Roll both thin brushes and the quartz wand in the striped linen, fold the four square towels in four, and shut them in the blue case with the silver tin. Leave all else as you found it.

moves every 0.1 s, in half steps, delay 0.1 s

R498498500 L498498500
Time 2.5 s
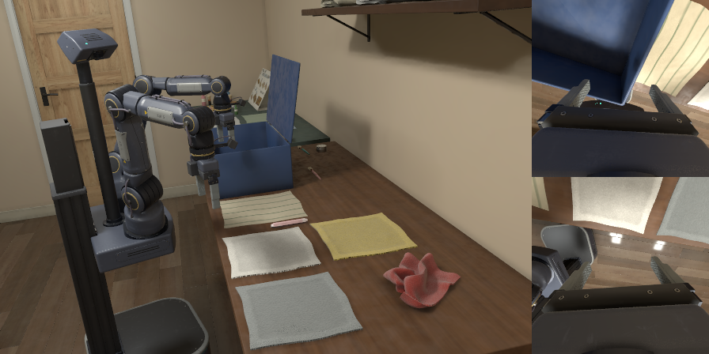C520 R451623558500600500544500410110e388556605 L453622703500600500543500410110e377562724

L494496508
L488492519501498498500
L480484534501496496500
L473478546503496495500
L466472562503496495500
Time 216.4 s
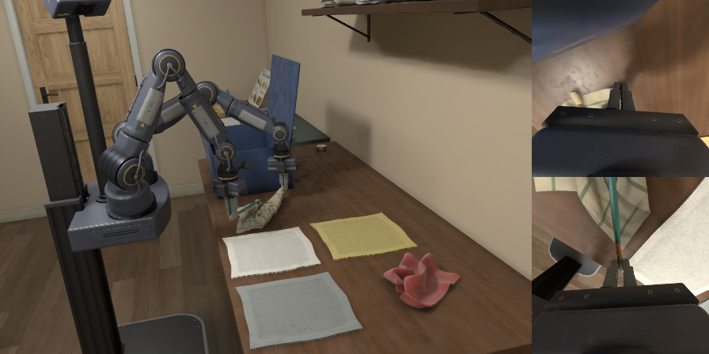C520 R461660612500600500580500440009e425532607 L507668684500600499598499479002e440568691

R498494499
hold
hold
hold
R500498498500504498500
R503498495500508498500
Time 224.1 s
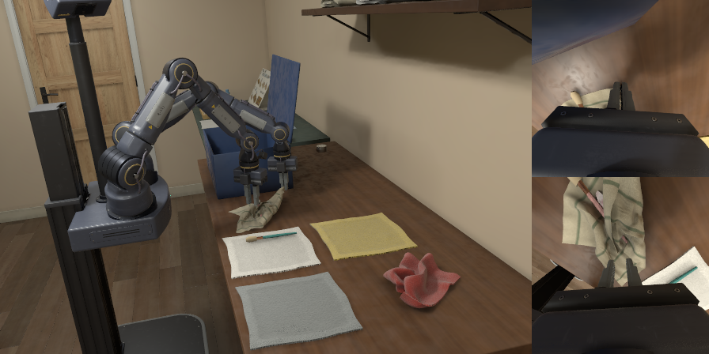C520 R477660636499600500588501453020e430540620 L507668684500600499598499479002e440568691

R497508505500484498497
R497508503500484500500
R497510503500482500500
R497510503500484500500
R497510503500484500497
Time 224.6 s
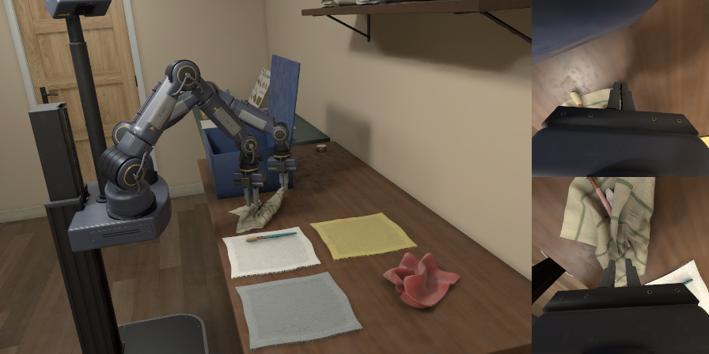C520 R477663637500600500594500467017e432541620 L507668684500600499598499479002e440568691

R497510505500484500500
R497512503500484500500
R497522503500486500500
R496532501502490500500
R498534500
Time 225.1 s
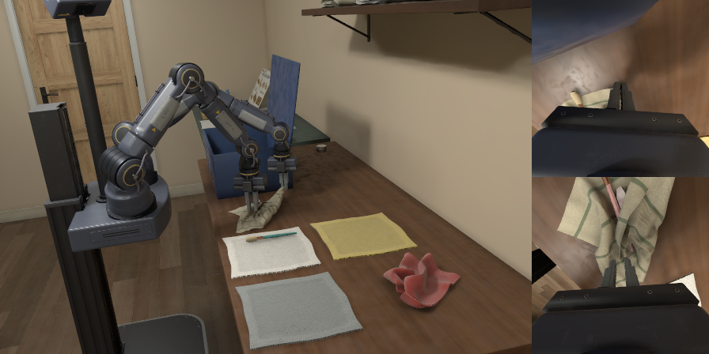C520 R476668638500600500598501480014e435544620 L507668684500600499598499479002e440568691

R498532499
R498524500
R498516500
R500506500
hold
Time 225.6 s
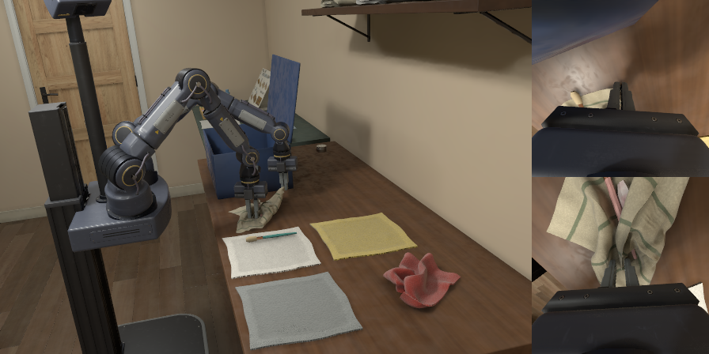C520 R476675638500600501598500481014e439548621 L507668684500600499598499479002e440568691

hold
R498500499500500500494
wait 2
R498498500
R498498500500500500497
hold
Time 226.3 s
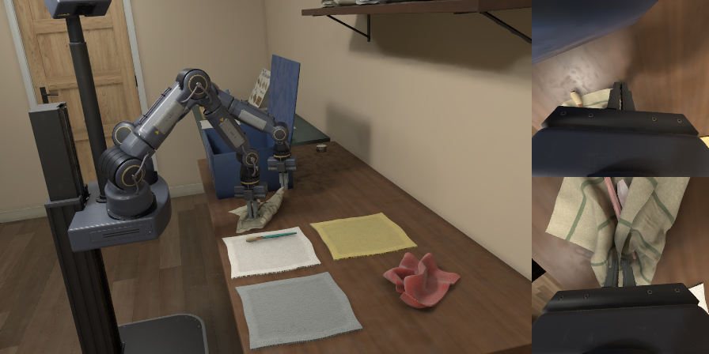C520 R476675638500600501598501481001e439549621 L507668684500600499598499479002e440568691

R498498499500500500497
hold
hold
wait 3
R500494498
R499490496
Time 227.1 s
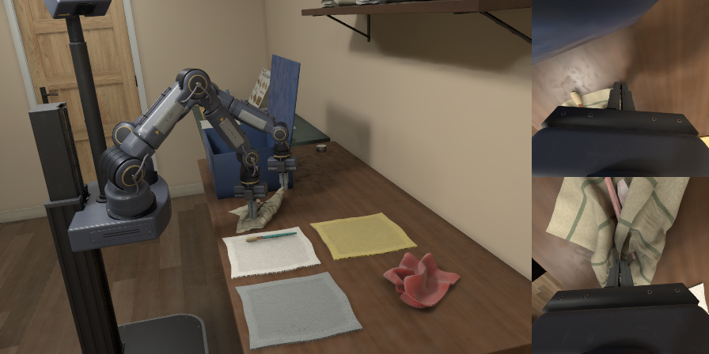C520 R476675638500600501598501481001e439548621 L507668684500600499598499479002e440568691

R499484494
R500480494498500499500
R502474491
R501470489
R505470486e490484492
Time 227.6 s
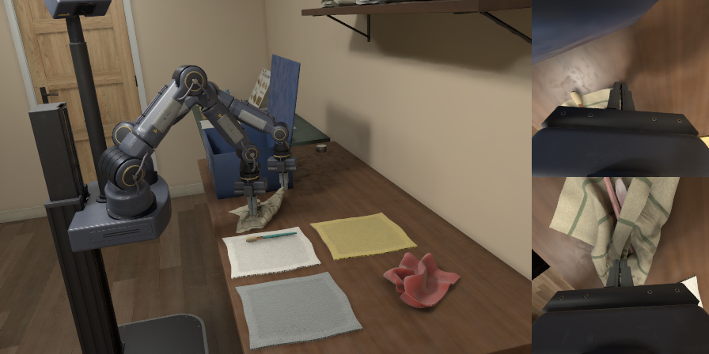C520 R477670636500600500598500481001e437546620 L507668684500600499598499479002e440568691

R511474485
R516482483500498500500
R522490482
R524494481500498498500
R524498481500496498500
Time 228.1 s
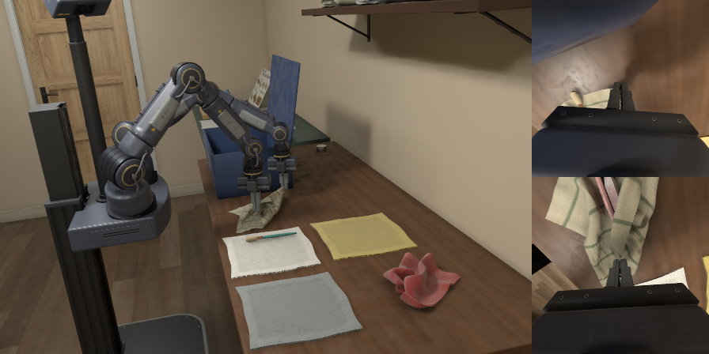C520 R481665632500600500598500482001e436543617 L507668684500600499598499479002e440568691

R527496483
R527496483500498500500
R527496483500498500500
R524498481
R523498484500498500500
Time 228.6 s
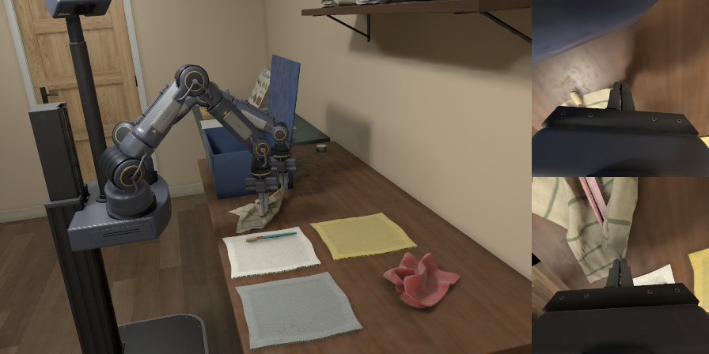C520 R488664627500600500599500484001e440545613 L507668684500600499598499479002e440568691

R517498487
R512496491500498498500
R509496494
hold
hold
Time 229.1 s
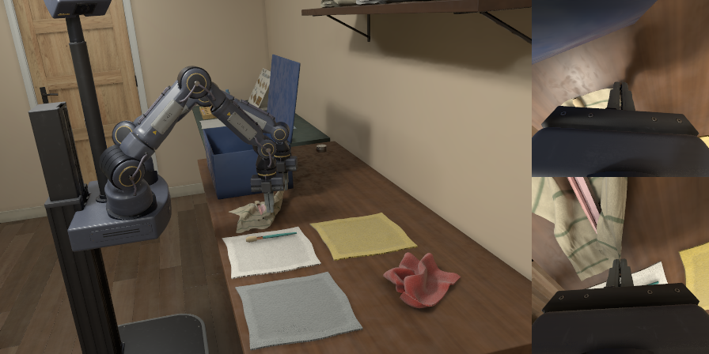C520 R493664624501600500599499485001e442546611 L507668684500600499598499479002e440568691

R498500499
hold
hold
R500498498
R504498499 L500498502500498500500
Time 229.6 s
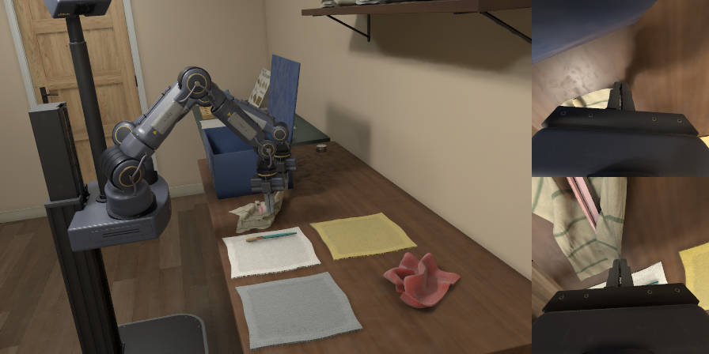C520 R493664624501600500599499485001e442546611 L507668684500600499598499479002e440568691

R509498502500498500500 L500498502500496500500
R515498502500496502500 L503498503500496500500
R521498503500496502500 L505498503502494500500
R530498505500496500500 L507496502502492500500
R533500506500494500500 L507496502500492500500
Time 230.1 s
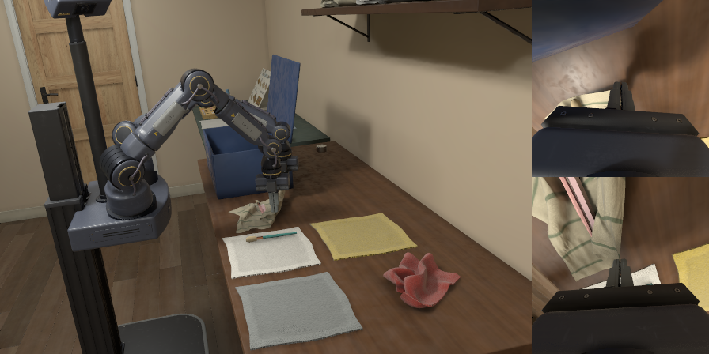C520 R497664625500600500599500488001e444548610 L508668685500600500599500483002e440569691

R537498507500492500500 L509496504500492500500
R535498508500494500500 L507498504500492500500
R535500508500494500500 L509498504500490500500
R535502508500494500500 L509498504500490500500
R537502507500494500500 L512500505500490500500
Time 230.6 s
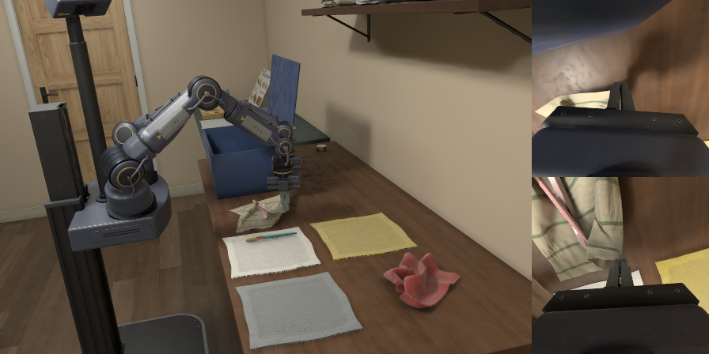C520 R507664626499600500600501494001e449554611 L511667686500600500600500491002e441571690

R537502507500492500500 L510500506500492500500
R535504508501492498500 L510500506500492500500
R534506506500492498500 L511502503500490500500
R534506506500492500500 L512502505500490500500
R535508508500492500500 L512502505500490500500
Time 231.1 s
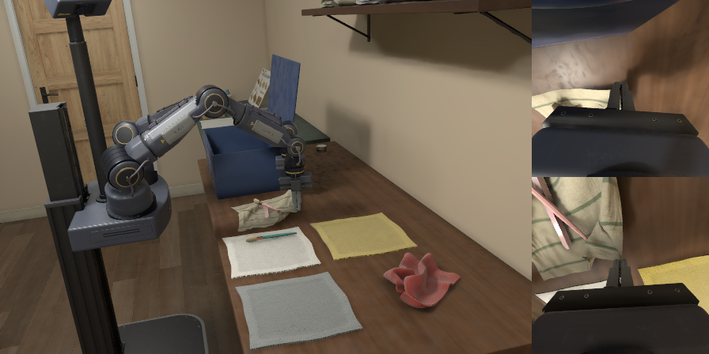C520 R517666628499600499600501500001e454562611 L514668687499600500600501499002e443576690

R534510506500492500500 L511502503500492500500
R535510508500492498500 L513504503500492498500
R534510506501492498500 L516506504501492498500
R533508508502492500500 L514506507502490500500
R528508505500492500500 L512504505500492500500
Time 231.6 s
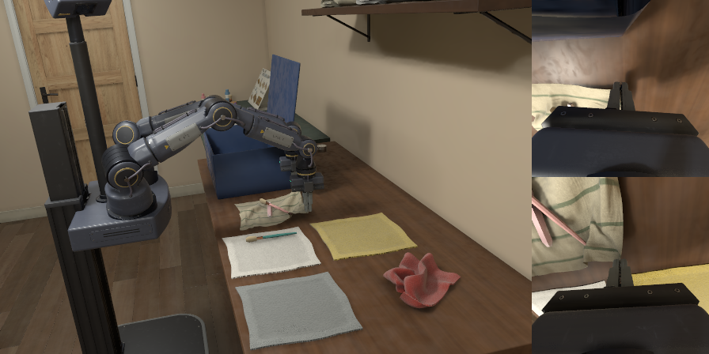C520 R526669630500600500600500507001e459572611 L519669688500600500600500507002e445582690

R524508506500494500500 L509504504500494500500
R517504504500496498500 L505502503500494500500
R511502501 L502500501
R504500501500498500500 L500500502
hold
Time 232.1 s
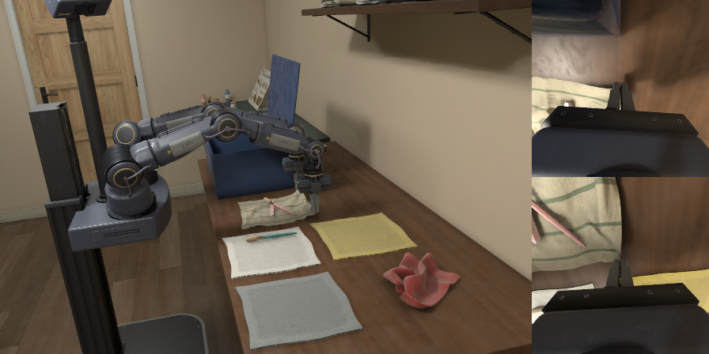C520 R532670631500600500599500511001e461581612 L521670689500600500599500512002e446588690

hold
hold
hold
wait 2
L496498501
hold
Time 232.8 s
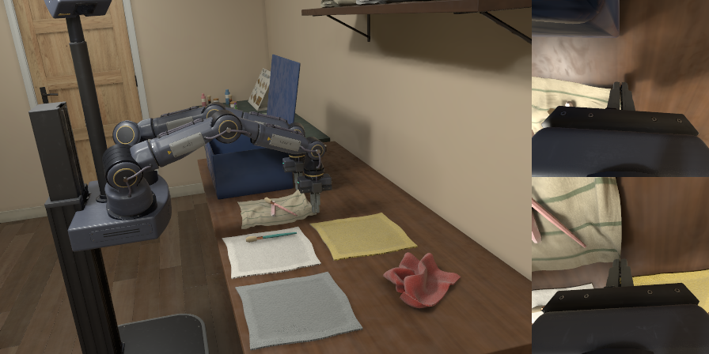C520 R532670631499600500599501512001e462582611 L521671689500600500599500512002e446589690

hold
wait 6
R500500500
R500502500500498500500 L498502500500498500500
R501506498500496500500 L500506502500496500500
R503508497 L501508504
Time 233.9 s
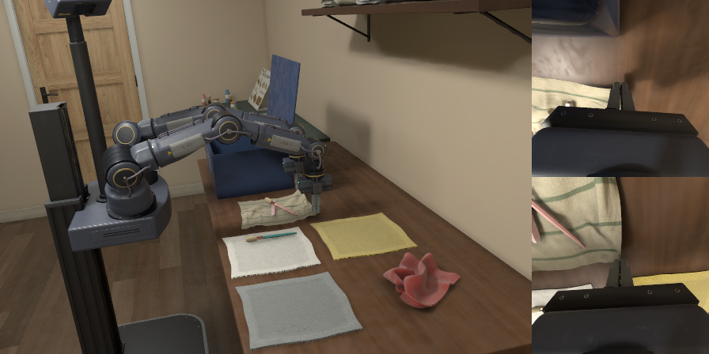C520 R532671631499600500599501513001e462583612 L521671689499600500599500513002e446589690

R505510497500496498500 L501510504500496498500
R508510498501496498500 L500512502500496498500
R505510497501496498500 L502510501500496498500
R505508497500496500500 L502508501500496500500
R504506499 L499506502
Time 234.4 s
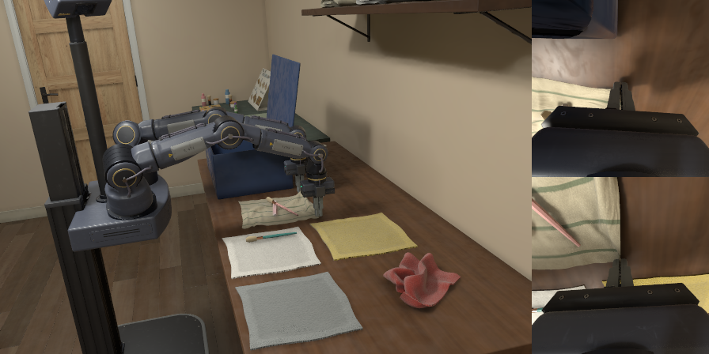C520 R535674630500600500599500516001e463587611 L523674690500600500599500516002e447593690

R502504500500498500500 L499504502500498500500
R498500499
hold
hold
hold
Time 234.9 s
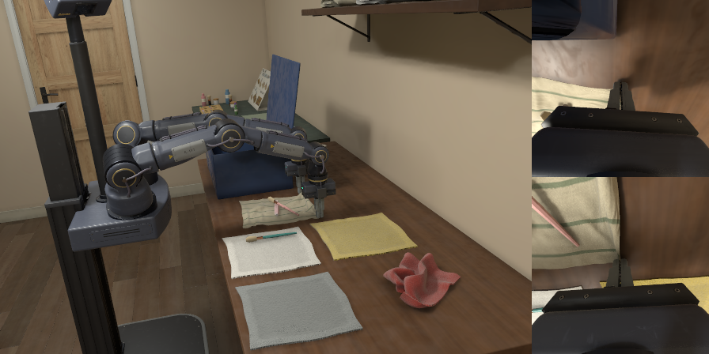C520 R535675630500600500599500517001e463589611 L523675690500600500599500517002e447597690

R498498500500500500524 L496498501500500500524
hold
hold
hold
hold
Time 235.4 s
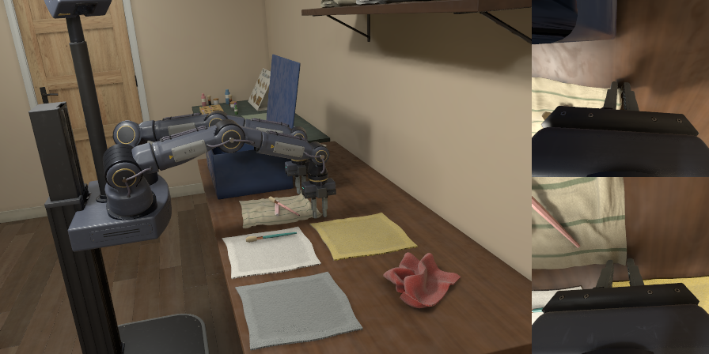C520 R535675630500600500599500517025e463590611 L523675690500600500599500517018e447597690

hold
hold
hold
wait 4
R496490499500500500504 L494486500
R495480497500498500500 L491470498500498498503
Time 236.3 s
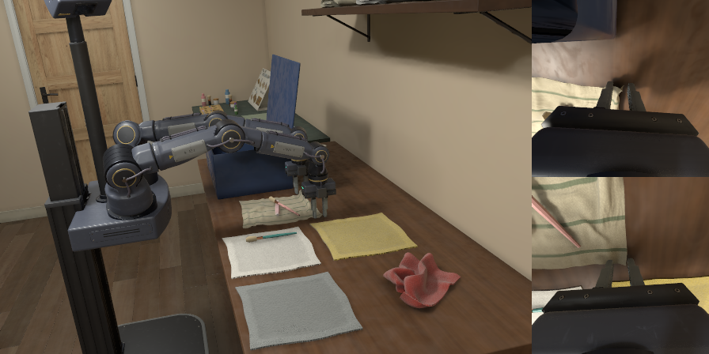C520 R535675630500600500599500517025e463590611 L523675690500600500599500517026e447597690

R493468498 L489452497500496498500
R491460498500498498500 L480442495500496500504
R485452498500496498500 L464434489500496500500
R477448498500496500500e484448504 L444432481
R466446496 L427434473
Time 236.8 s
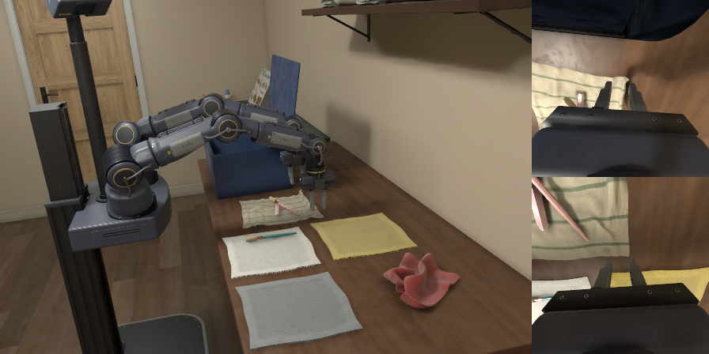C520 R533666629501600500598499520029e462581610 L518662688501600500598500520030e444580690

R459450494500498500500 L418444471
R453458493500498500505 L418454471
R449462492500500500503 L416454470
R447464493 L414456470e444428500
R446468491498500500504 L413462475
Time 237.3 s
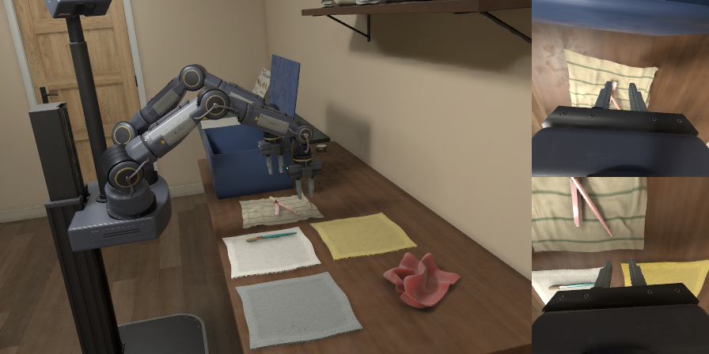C520 R522654628501600500598499520029e454562609 L497648681501600500598499520030e430552688

R445472493 L411472475
R443474494 L409476474
R440478492 L405480475
R440482492 L407484476
R447488493 L418488479
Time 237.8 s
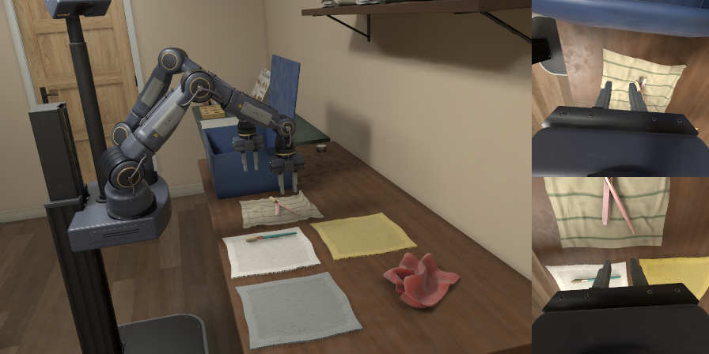C520 R508648626501600500598499520033e445548607 L474641674501600500598499520030e414536688

R455492495 L432488482
R466496496500500502505 L450490488
R477498498 L465494490
R485498498 L480496495
L491498498
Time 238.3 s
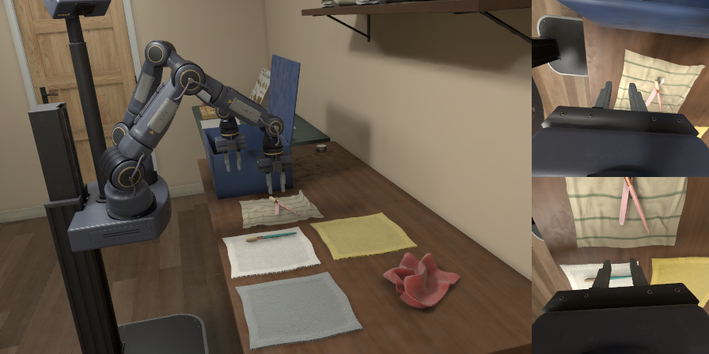C520 R499647625500600500598500521033e439541605 L460639671501600500598499520030e403529688

hold
R498498500500500500497
hold
hold
hold
hold
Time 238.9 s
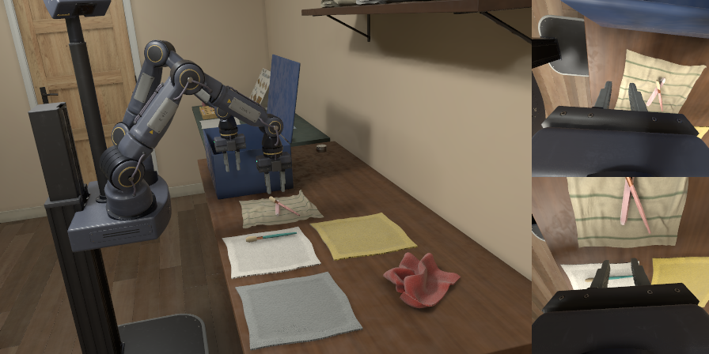C520 R498646625500600500598500521035e439541604 L459639671500600500598500520030e403528688

L500498500
hold
hold
hold
R503502505502496500500 L501510504500500500496
R507506513502490500497 L504524507500498500492
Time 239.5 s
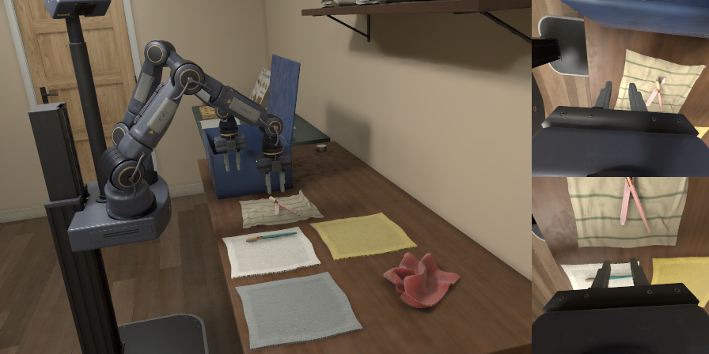C520 R498646625500600500598500521035e439541604 L460639671500600500598500520030e403528688

R512512522502484501507 L509538512
R516514529504480501504 L514548515
R521518536507474502500 L519562518500500500492
R527522541509470502504 L519574520
R528532546509468502500e537548517 L518582520502500500494
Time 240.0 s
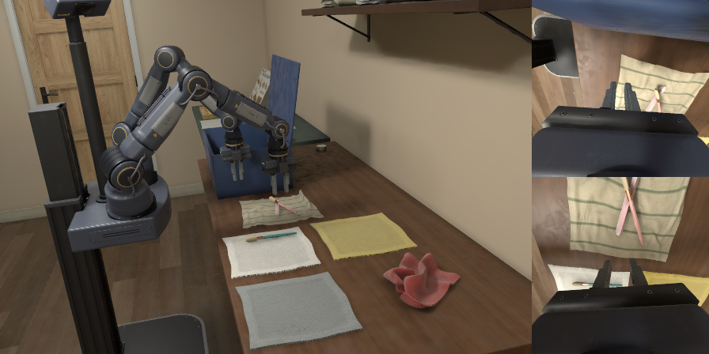C520 R503650632498600504592500538032e443546605 L464652674500600500598500521014e411534687

R525540549509468502500 L515582517
R520544546507474502500 L509570510500500498497
R516544539505478503500 L503560505
R511536528505484503500 L500544502
R507526521504490501500 L500532500500500500500
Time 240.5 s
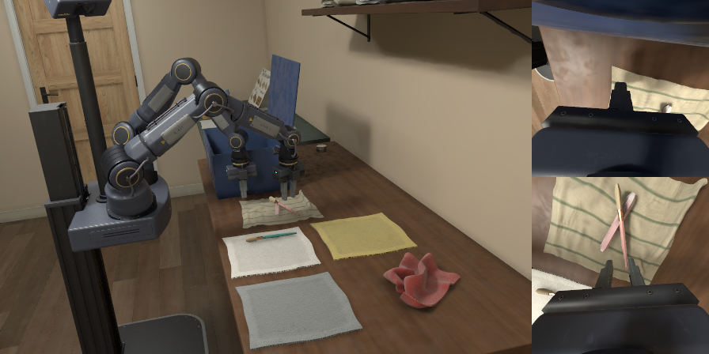C520 R509661644493599509580500560026e453559610 L467671678500600500598500521000e425545686

R502514510502496500500 L500516500
L498504500
hold
hold
hold
L498500500
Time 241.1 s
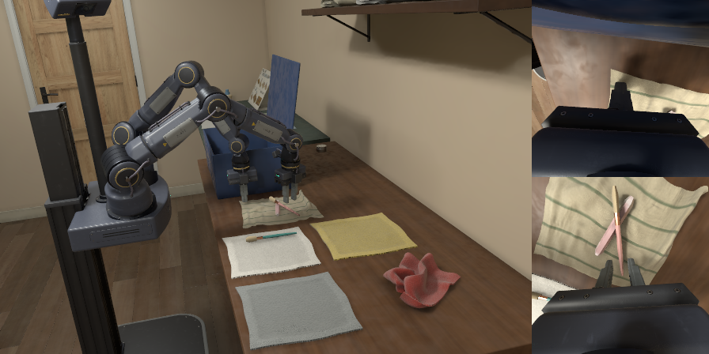C520 R510664646493599510579499562026e455564611 L467674678500600500598500521000e427548685

L498502500
L498504499
L498506499
hold
L498504500e506506509
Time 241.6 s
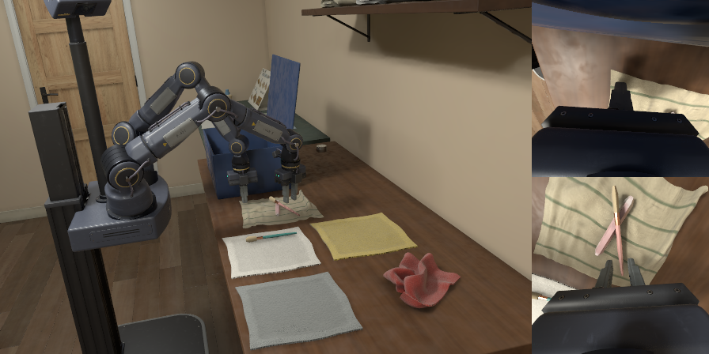C520 R510664646493599510579499562026e455564611 L467676678500600500598500521000e428549685

L500504500
L500506500
L498506500
L498498500
hold
hold
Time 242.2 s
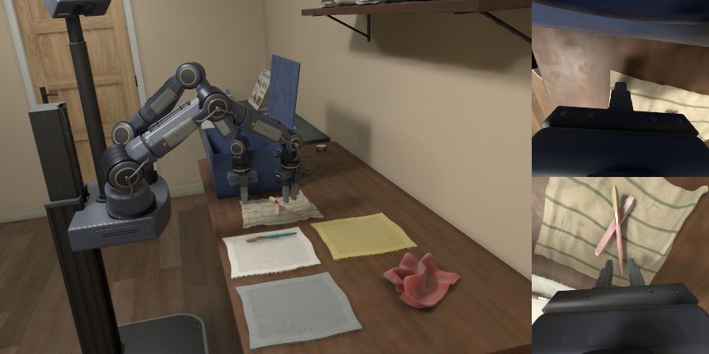C520 R510664646493599510579499562026e455563611 L467676678500600500598500521000e428549686

hold
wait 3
L496500499
L492502500
L488502501
L485502500
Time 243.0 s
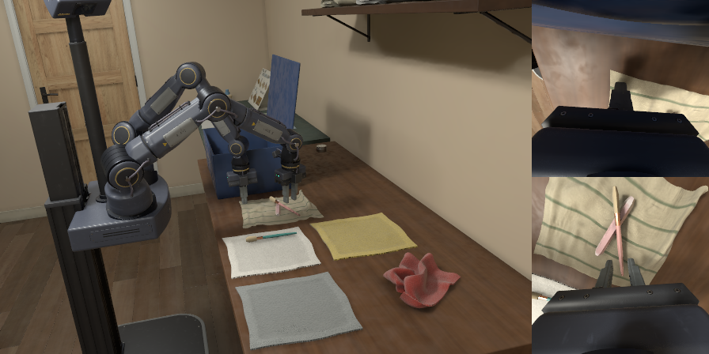C520 R510664646493599510579499562026e455563611 L466676678500600500598500521000e428549686

L487502499
L487500499
L487500499
L487500499
L488500501
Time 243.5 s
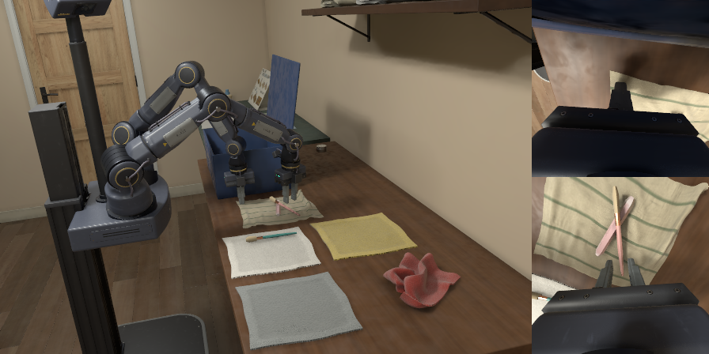C520 R510664646493599510579499562026e455564611 L464676677500600500598500521000e427548685

L488500501
L487500499
L487500499
L487500499
L489502499
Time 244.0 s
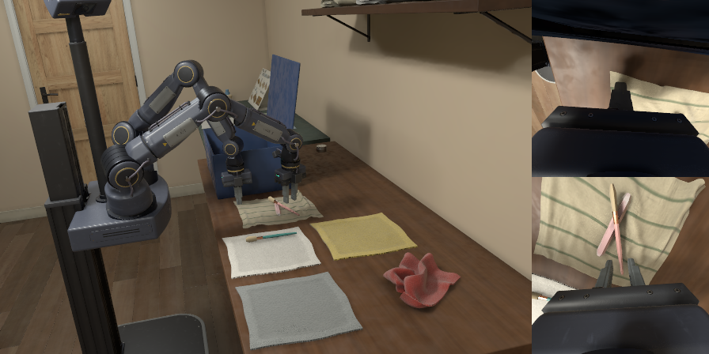C520 R510664646493599510579499562026e455563611 L461676677500600500598500521000e427547685

L491502498
hold
hold
hold
L498488500500500500507
L498474499500502500516
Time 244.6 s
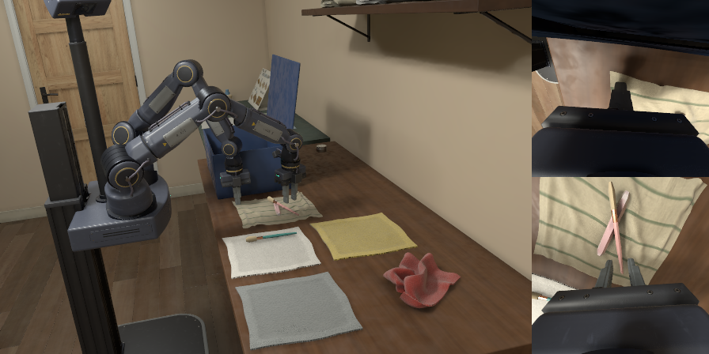C520 R510664646493599510579499562026e455563611 L460676677500600500598500521000e426547685

L505458495500504500500
L512448489500506500529
L519446485500508500500
L521448484500510500513
L517458485500510500500
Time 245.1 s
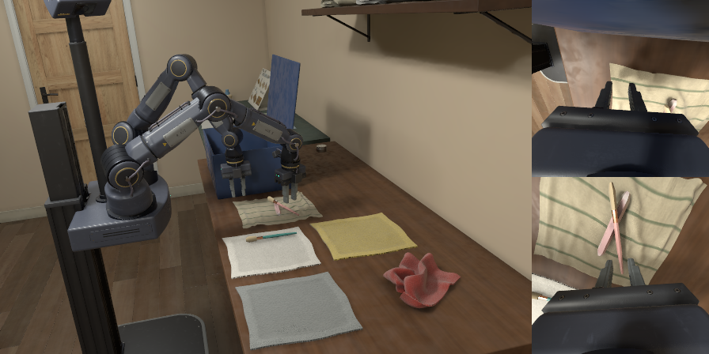C520 R510664646493599510579499562026e455563611 L462666675500600500599500517029e421541685

L514470488
L507484494500502500500
hold
L498498500
hold
hold
